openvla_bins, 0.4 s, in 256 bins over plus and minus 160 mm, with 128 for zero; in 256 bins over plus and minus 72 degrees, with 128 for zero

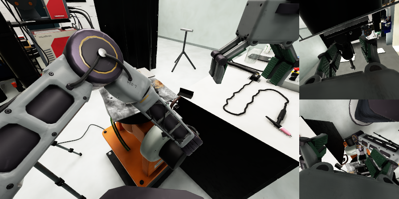R 214 -47 293, 0 79 61, -100 -4 5, 112. L 28 30 620, -49 -54 68, -87 27 -41, 65. Camera 468, 0 -79 -62

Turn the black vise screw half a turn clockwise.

128 128 128 128 128 128 255 127 128 127 128 128 128 148
